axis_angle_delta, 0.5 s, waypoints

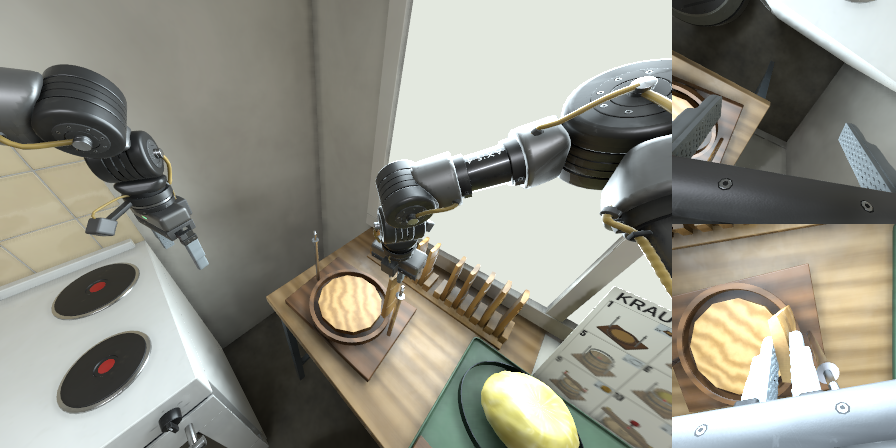R 514 -111 230, 21 -15 -97, -60 -80 0, 12. L 442 363 342, 0 0 -100, 41 91 0, 110. Base. Camera 136 8 684, 78 7 -62, 9 -100 0

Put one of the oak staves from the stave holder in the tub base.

right position: -2.7 2.8 -1.7; rotation: 0.69 0.72 0.08 0.3; gripper: 0.0
left position: 0.0 0.0 0.0
base: 0.0 0.0 0.0
